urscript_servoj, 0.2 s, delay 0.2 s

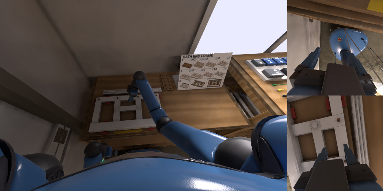R joints -24 28 87 21 -105 -59, 541 69 901, -1 37 -93, 100 1 -1, 54. L joints 3 -44 141 0 -97 -3, 174 220 806, 0 0 -100, 0 -100 0, 94. Torso joints 650. Base. Head -4 56. Camera 101 -5 1564, 56 -4 -83, -7 -100 0
servoj([-0.4125, 0.4870, 1.5144, 0.3602, -1.8403, -1.0368]) # right
rq_move(107) # right
servoj([0.0474, -0.7703, 2.4627, 0.0012, -1.6903, -0.0447]) # left
rq_move(0) # left
set_torso([0.650])
set_base([0.000, 0.000, 0.0000])
set_head([-0.0730, 0.9779])

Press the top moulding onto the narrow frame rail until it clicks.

servoj([-0.3660, 0.7259, 1.0617, 0.2881, -1.6696, -1.1518]) # right
set_base([0.000, 0.000, 0.0001])
